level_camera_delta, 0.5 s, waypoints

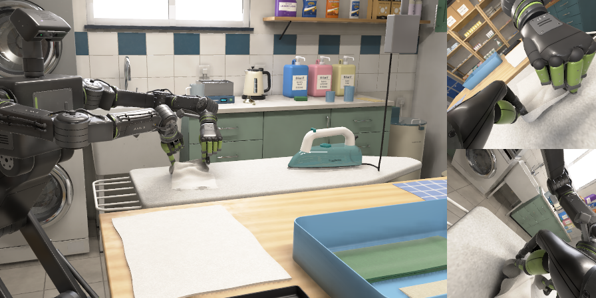R -171 420 1507, 23 96 15, -18 -11 98, 0, tips 15 39 125, 18 52 126, 7 45 63, -10 43 56, -22 42 51. L -59 418 1511, 0 98 -20, -13 20 97, 0, tips 7 -53 120, 20 -33 118, 7 -46 62, -10 -43 56, -22 -42 51. Camera 462, 0 24 97, 100 -1 0

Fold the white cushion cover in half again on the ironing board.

R507497437502500501500t501516494i501485494m500500500r500500500l501499500 L507494440498500500500t510489496i501503498m500502500r500500500l500500500
